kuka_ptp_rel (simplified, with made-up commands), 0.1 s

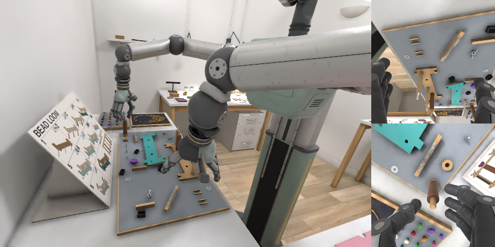R joints 103 48 -119 68 -75 16 77, 603 -447 120, -1 1 -100, 84 54 0, 36, tips 0 -28 145, 23 26 146, 0 26 146, -23 26 147. L joints 100 40 -107 103 -60 22 -45, 499 104 148, -15 -38 -91, 93 -36 0, 126, tips 0 76 145, 23 -74 147, 0 -74 147, -23 -74 147. Torso joints 757. Camera 720 466 456, -43 -82 -37, -90 43 9

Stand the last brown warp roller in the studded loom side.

R: PTP_REL {A1 -0.82, A2 -0.15, A3 0.06, A4 -0.36, A5 0.66, A6 -0.17, A7 -0.01}
R: GRIP(36.1)
